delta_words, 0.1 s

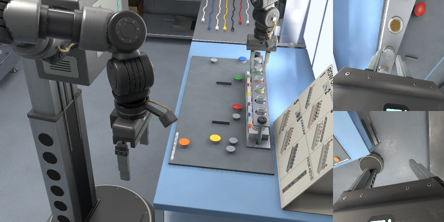R -69 596 672, 0 100 0, -28 0 -96, 110. L 363 783 1419, 0 100 0, -99 0 14, 43. Base. Camera 915, 0 58 82, 100 0 0

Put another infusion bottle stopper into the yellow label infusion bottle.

R right 0 L up 4 B500500500
